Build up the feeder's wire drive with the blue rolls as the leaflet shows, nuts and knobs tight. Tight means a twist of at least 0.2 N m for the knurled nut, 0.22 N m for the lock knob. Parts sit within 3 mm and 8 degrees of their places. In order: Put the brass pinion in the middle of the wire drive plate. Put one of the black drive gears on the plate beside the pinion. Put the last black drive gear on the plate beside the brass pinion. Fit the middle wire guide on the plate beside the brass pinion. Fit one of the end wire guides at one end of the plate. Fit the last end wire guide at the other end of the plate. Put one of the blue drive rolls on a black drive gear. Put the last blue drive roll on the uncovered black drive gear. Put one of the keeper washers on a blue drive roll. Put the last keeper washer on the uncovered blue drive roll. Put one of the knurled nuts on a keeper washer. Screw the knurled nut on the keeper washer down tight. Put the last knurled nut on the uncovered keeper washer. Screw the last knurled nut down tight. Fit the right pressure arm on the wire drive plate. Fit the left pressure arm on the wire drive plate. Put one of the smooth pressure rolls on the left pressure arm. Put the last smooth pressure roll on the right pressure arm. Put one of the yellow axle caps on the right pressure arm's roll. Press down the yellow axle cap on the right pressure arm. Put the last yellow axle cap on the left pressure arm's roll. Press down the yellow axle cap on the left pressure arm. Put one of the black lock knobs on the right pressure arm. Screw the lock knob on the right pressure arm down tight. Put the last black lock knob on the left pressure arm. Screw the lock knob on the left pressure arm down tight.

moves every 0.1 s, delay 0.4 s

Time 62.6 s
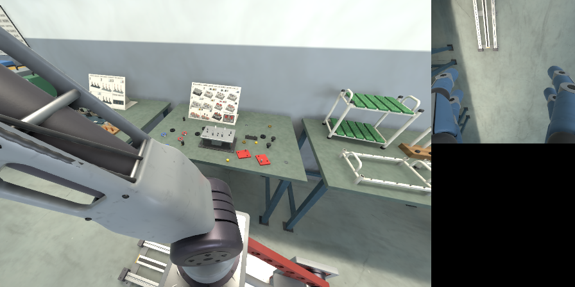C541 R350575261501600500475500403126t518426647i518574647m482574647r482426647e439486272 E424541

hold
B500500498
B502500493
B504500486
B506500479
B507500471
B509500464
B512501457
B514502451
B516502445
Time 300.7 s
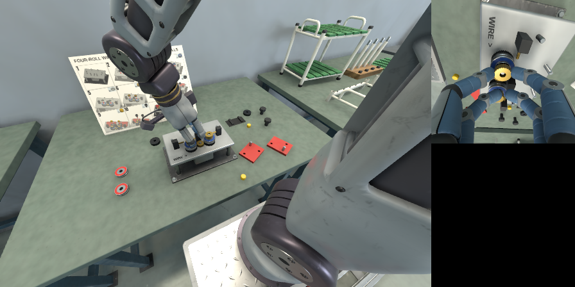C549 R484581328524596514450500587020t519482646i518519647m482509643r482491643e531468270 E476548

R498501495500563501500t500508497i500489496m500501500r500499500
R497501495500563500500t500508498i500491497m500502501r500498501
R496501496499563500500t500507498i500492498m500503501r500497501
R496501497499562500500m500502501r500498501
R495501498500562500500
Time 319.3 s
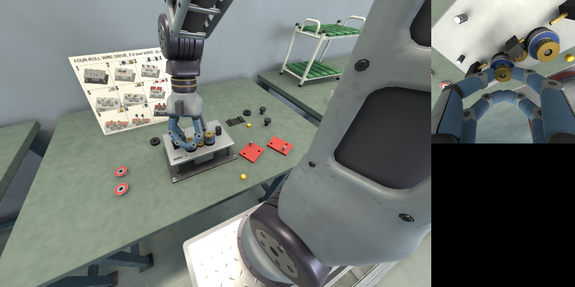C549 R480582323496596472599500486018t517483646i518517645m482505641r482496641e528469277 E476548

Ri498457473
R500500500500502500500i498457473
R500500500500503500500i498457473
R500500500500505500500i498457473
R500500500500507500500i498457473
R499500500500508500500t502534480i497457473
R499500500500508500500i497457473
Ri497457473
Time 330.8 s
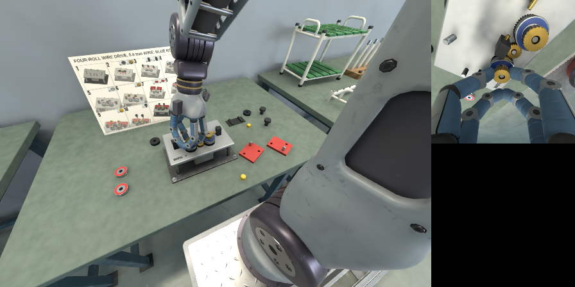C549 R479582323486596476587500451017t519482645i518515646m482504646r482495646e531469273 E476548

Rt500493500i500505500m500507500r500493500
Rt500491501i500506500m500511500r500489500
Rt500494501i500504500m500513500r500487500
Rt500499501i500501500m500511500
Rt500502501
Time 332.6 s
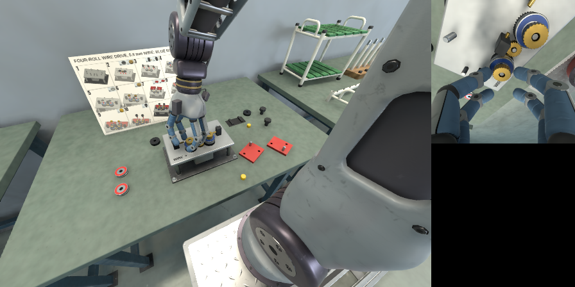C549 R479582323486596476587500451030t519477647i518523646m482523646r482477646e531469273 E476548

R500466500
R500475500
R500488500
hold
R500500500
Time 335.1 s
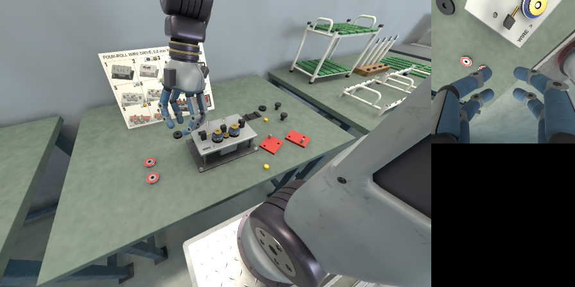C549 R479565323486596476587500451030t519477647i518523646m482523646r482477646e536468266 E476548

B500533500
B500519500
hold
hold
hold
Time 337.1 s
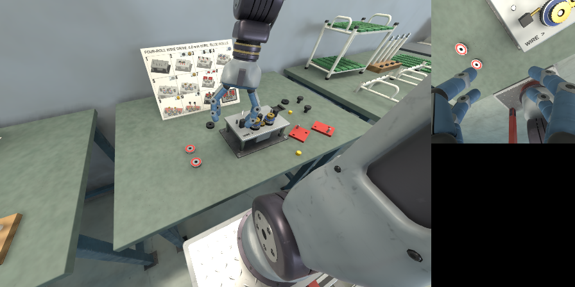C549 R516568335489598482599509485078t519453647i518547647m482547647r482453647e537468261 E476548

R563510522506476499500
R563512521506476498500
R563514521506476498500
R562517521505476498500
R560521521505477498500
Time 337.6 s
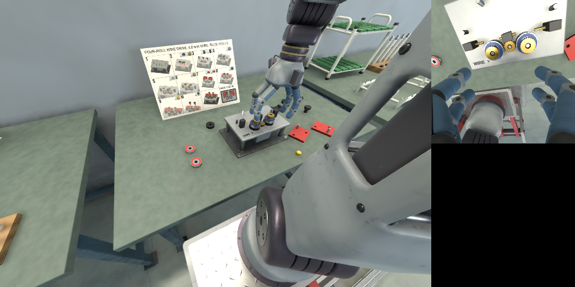C549 R547571346493599489596510526093t519446647i518555647m482554647r482445647e536468267 E476548

R557528519505478497500
R552534518505480497500
R541538514503485497500
R528538510502491498500
R515532506
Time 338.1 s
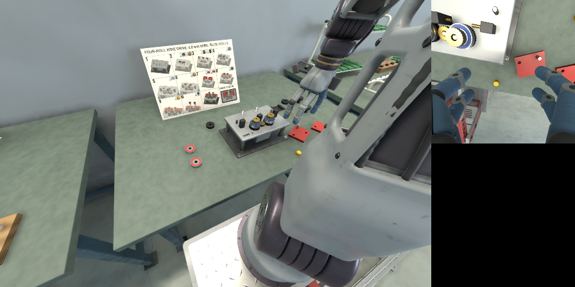C549 R578580356496600496578505562093t519446647i518555647m482554647r482445647e543470282 E476548

R506523503
R501512501
hold
hold
hold
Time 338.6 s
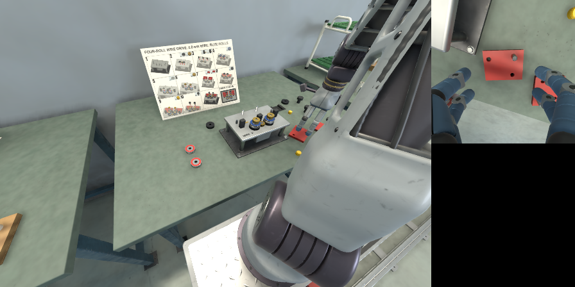C549 R593596361499600500566501575093t519446647i518555647m482554647r482445647e555475297 E476548

hold
hold
R501500500
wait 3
R500502501
R499505501
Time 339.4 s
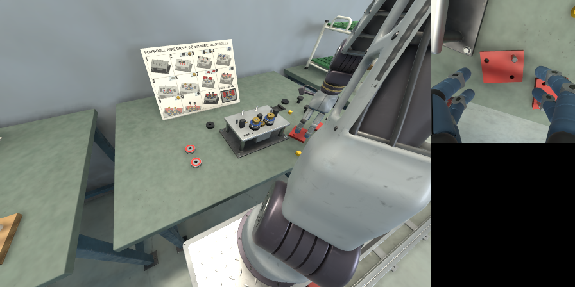C549 R593599361499600500566500575093t519446647i518555647m482554647r482445647e556475299 E476548

R498509501
R499513501
R500515501
R500516500
R499514499
R500512500
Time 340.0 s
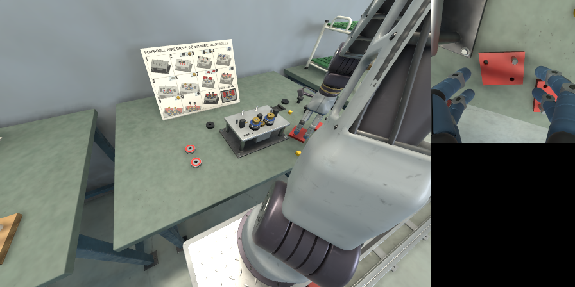C549 R593601362499600500566500575093t519446647i518555647m482554647r482445647e557476300 E476548

R500509500
R500506500
R500504500
hold
hold
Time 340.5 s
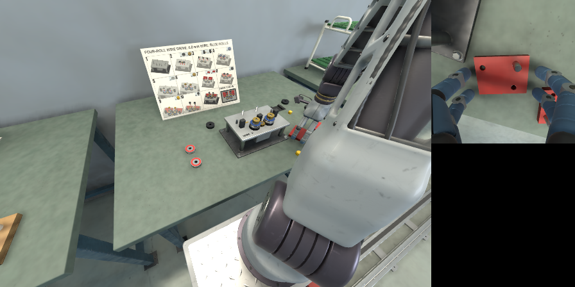C549 R593608362499600500566500575093t519446647i518555647m482554647r482445647e559478304 E476548

hold
Rt499506500i500498500m500498500r500502500
Rt499507500i500494500m500494500r500506500
Ri500491500m500491500r500509500
Rt500502500i500491500m500496500r500510500
Rt500496500i500496500m500496500r500504500
Ri500500499m500499500r500501500
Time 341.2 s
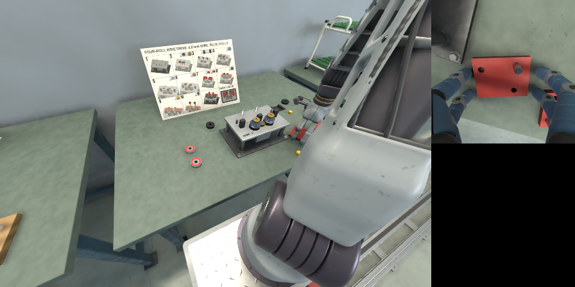C549 R593610362499600500566500575091t519447647i518554647m482554647r482445647e560479306 E476548

Rt500512499i500480498m500479498r500521498
Rt500529496i500460491m500459491r500541491
Rt500537492i500448482m500447482r500555482
Rt500533493i500452484m500451484r500552484
Rt500528495i500457488m500457488r500545488
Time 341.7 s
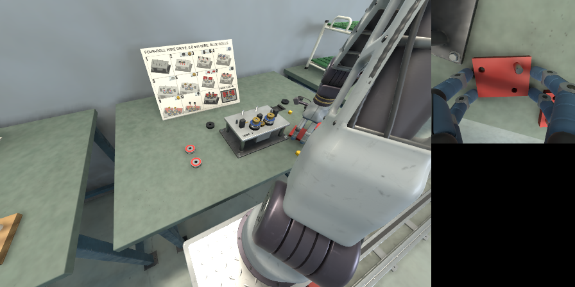C549 R593610362499600500566500575082t518449647i518547647m482547647r482452647e560479306 E476548

Rt500523498i500463492m500463492r500539492
Rt500520498i500468494m500468494r500534494
Rt500517499i500471495m500471495r500531495
Rt500516499i500473496m500473496r500529496
Rt500515499i500474496m500474496r500528496
Ri500475496
hold
R500499500
R500498500
R500493500
R500487501
R500479505500493500500
R498470510500481500500
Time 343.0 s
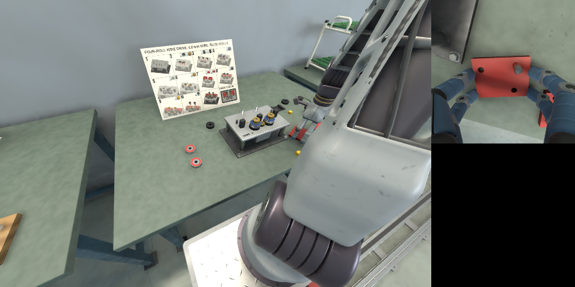C549 R593610362499600500566500575075t518453647i518544646m482544647r482453646e560479306 E476548

R495464515500466500500
R490462516500454500500
R485465516500447500500
R480466515500444500500
R476470515500444500500
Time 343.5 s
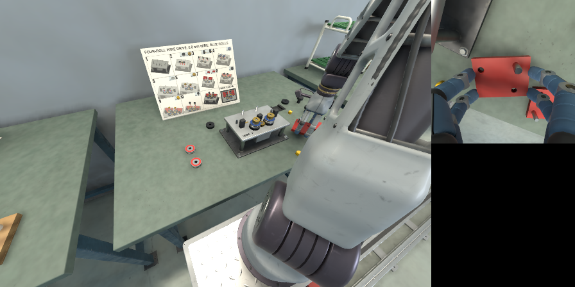C549 R593600364499600500552500585075t518453647i518544646m482544647r482453646e557477302 E476548

R472472514500444499500
R469475513500444500500
R466477511499443500500
R464481510500443500500
R462484509500444500500
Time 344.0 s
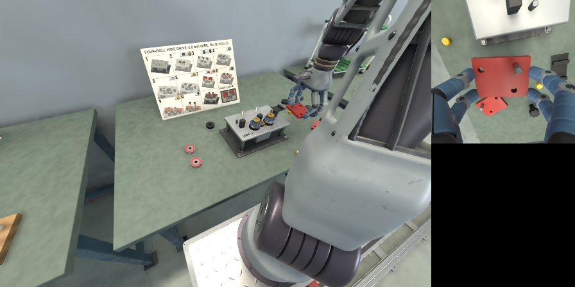C549 R585584371499600500472500596075t518453647i518544646m482544647r482453646e551474298 E476548

R461488507500445500500
R460492505500446500500
R461499501500452500500
R465507498500464500500
R474512496500478500500
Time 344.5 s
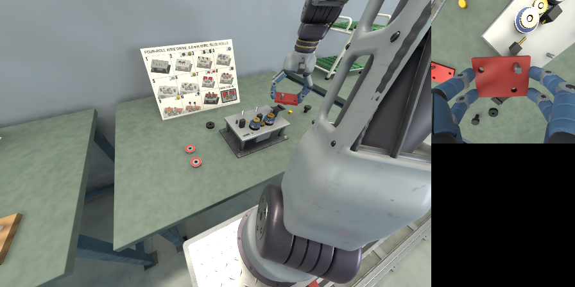C549 R568574377500600499405500531075t518453647i518544646m482544647r482453646e544472294 E476548

R485514496500490500500
R495511497
R499506499
hold
hold
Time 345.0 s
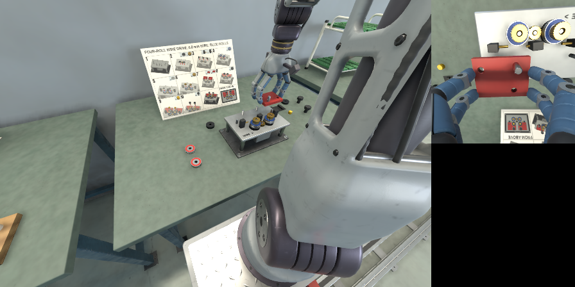C549 R549575377501600500409501459075t518453647i518544646m482544647r482453646e539472293 E476548

hold
R499501500
R498502499500501501500
R498504499
R499505500500501500500
R499507500
R499508500
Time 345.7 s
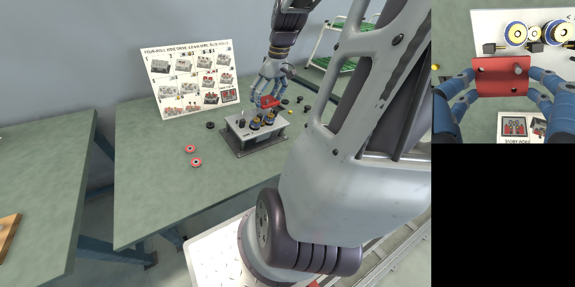C549 R549578377501600500409501458075t518453647i518544646m482544647r482453646e539472293 E476548

R500508500
R500508500
R500506500
R500505500
hold
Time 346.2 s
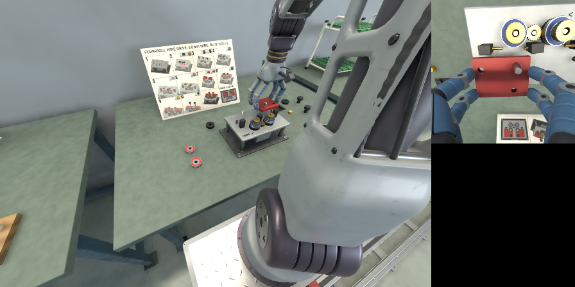C549 R548580377500600500409500459075t518453647i518544646m482544647r482453646e539472294 E476548

hold
hold
R500501500
R500503500
R500504500
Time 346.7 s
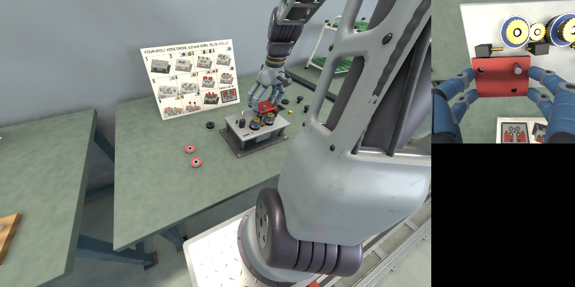C549 R548584377500600500409500459075t518453647i518544646m482544647r482453646e539473296 E476548

R500504500
R500506500
R500508500
R500508500
R500507500
R500505500
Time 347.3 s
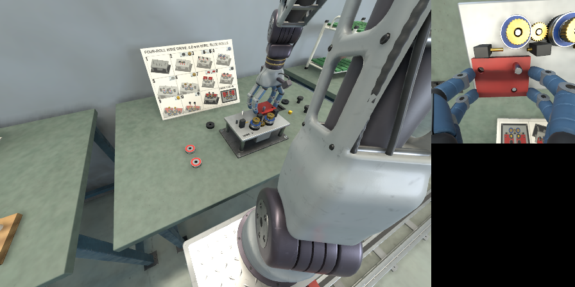C549 R548585377500600500409500459075t518453647i518544646m482544647r482453646e539473297 E476548

R500503500
hold
hold
Rt500508500i500487499m500487499r500514499
Rt500501500i500500501m500500501r500500501
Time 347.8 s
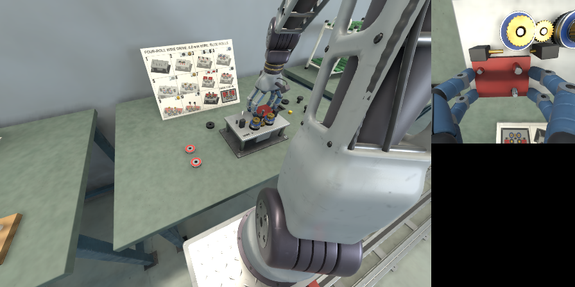C549 R548589377500600500409500459075t518453647i518544646m482544647r482453646e539473299 E476548

Rt500499500i500501500m500501500r500499500
hold
Rt500499500i500501500m500501500
Rr500499500
Rt500495500i500505500m500505500r500496500
Rt500493500i500511500m500511500r500492500
Rt500495500i500512500m500512500r500494500
Rt500499500i500510499m500510499r500498500
Ri500506499m500506499
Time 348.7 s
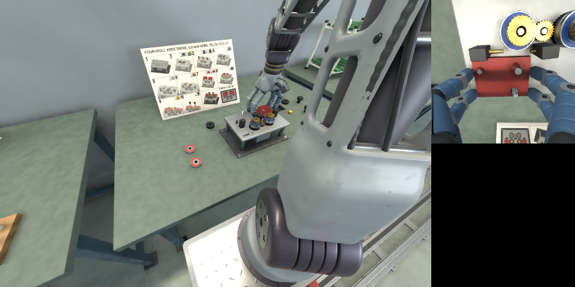C549 R548589377500600500409500459080t518450647i518546647m482546647r482451647e540473299 E476548

R500500500i500502500
Ri500497500m500499500
R500499500i500495500m500496500
R500498500i500496500
R500497500m500497500
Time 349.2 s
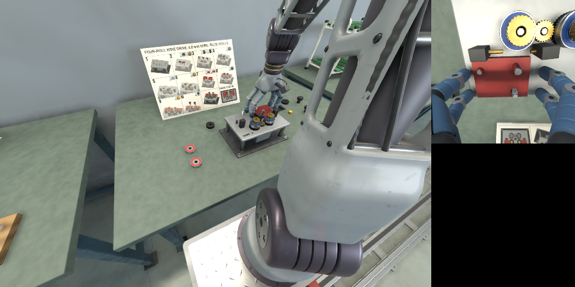C549 R548589377500600500409500459098t518445647i518560646m482560646r482445647e540473299 E476548

R500494500
R500489500
R506481499500502500500
R517473499500506500500
R533472498500512500500
R548477497500520500500
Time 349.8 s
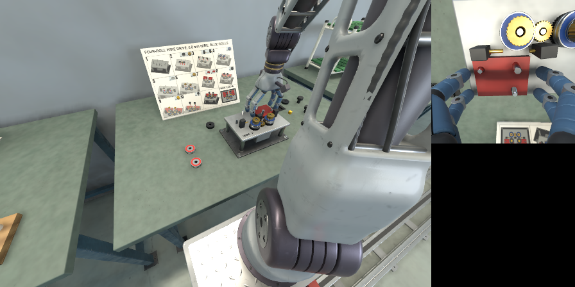C549 R548588377500600500409500459094t518445647i518555646m482556646r482445647e539473298 E476548

R559486495499526500500
R564494495499529500500
R566502495500529500500
R566507495500529500500
R565512495500529499500
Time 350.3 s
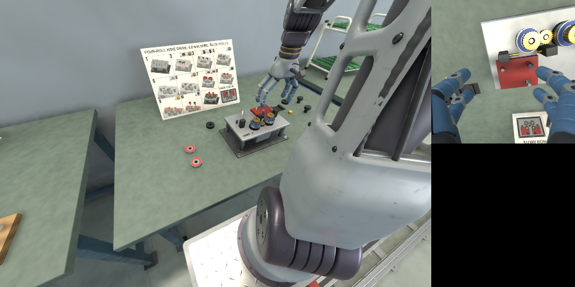C549 R559577376500600500403500474094t518445647i518555646m482556646r482445647e542472293 E476548

R563517495500529499500
R561522495500529499500
R559527496500528499500
R551532497500524499500
R539535497500517499500
